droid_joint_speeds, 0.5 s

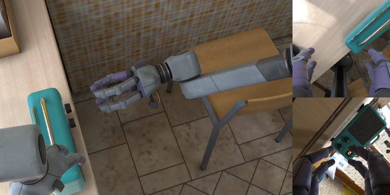R joints 56 81 -93 100 33 39 -11, 684 -305 968, 65 75 -7, -50 50 71, 39, tips 22 -29 175, 22 29 176, -22 29 176, -22 -29 176. L joints 91 23 -73 76 -93 107 -37, 621 -3 1125, 0 0 -100, 0 -100 0, 151, tips 22 88 176, 22 -88 176, -22 -88 176, -22 88 176. Torso joints 642. Camera 388 82 1961, 16 -40 -90, -89 -44 4

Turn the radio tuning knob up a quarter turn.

[0.30, -0.21, -0.16, -0.38, -0.82, 0.14, 0.81, 0.75, 0.000, -0.004, 0.004, 0.000, 0.008, 0.004, 0.000, 0.008, 0.004, 0.000, -0.008, 0.004, 0.00, 0.00, 0.00, 0.00, 0.00, 0.00, 0.00, 0.00, 0.000, 0.000, 0.000, 0.000, 0.000, 0.000, 0.000, 0.000, 0.000, 0.000, 0.000, 0.000, 0.000]
